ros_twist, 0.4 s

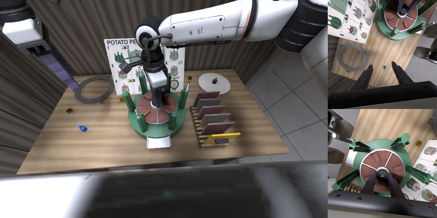R 447 14 148, 0 0 -100, 95 31 0, 40. L 451 293 277, 0 0 -100, -86 -51 0, 70. Base. Head -3 56. Camera 141 -4 527, 56 -3 -83, -5 -100 0

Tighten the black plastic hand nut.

right_twist: {linear: {x: -0.002, y: 0.000, z: 0.000}, angular: {x: 0.00, y: 0.00, z: -0.03}}
right_gripper: {position: 0.054}
left_twist: {linear: {x: 0.000, y: 0.000, z: 0.000}, angular: {x: 0.00, y: 0.00, z: 0.00}}
left_gripper: {position: 0.070}
cmd_vel: {linear: {x: 0.000, y: 0.000}, angular: {z: 0.000}}
head: {pan: 0.00, tilt: 0.00}
